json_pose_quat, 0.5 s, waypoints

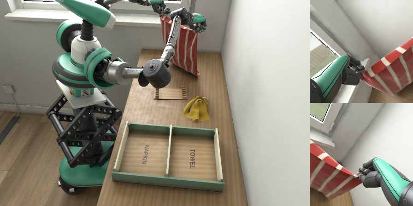R 589 -256 370, 39 7 -92, 91 16 39, 0, tips 16 53 119, 24 58 126, 3 53 124, -12 51 122, -27 53 110. L 562 27 370, 39 -2 -92, -92 3 -39, 0, tips 12 -53 119, 24 -54 125, 3 -60 126, -13 -52 122, -28 -53 109. Base. Camera -324 -1186 975, 43 62 -66, 82 -57 0
{"right": {"position": [0.589, -0.256, 0.370], "rotation": [0.127, 0.628, 0.752, 0.155], "gripper": 0.000, "thumb": [0.016, 0.053, 0.119], "index": [0.024, 0.058, 0.126], "middle": [0.003, 0.053, 0.124], "ring": [-0.012, 0.051, 0.122], "little": [-0.027, 0.053, 0.110]}, "left": {"position": [0.562, 0.027, 0.370], "rotation": [0.137, -0.679, 0.706, -0.145], "gripper": 0.000, "thumb": [0.012, -0.053, 0.119], "index": [0.024, -0.054, 0.125], "middle": [0.003, -0.060, 0.126], "ring": [-0.013, -0.052, 0.122], "little": [-0.028, -0.053, 0.109]}, "base": [0.000, 0.000, 0.000]}

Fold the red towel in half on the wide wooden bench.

{"right": {"position": [0.588, -0.256, 0.373], "rotation": [0.127, 0.628, 0.752, 0.154], "thumb": [0.020, 0.078, 0.103], "index": [0.019, 0.035, 0.115], "middle": [0.004, 0.045, 0.120], "ring": [-0.012, 0.052, 0.122], "little": [-0.028, 0.054, 0.109]}, "left": {"position": [0.562, 0.027, 0.373], "rotation": [0.137, -0.679, 0.706, -0.144], "thumb": [0.020, -0.077, 0.103], "index": [0.020, -0.036, 0.115], "middle": [0.005, -0.047, 0.120]}}
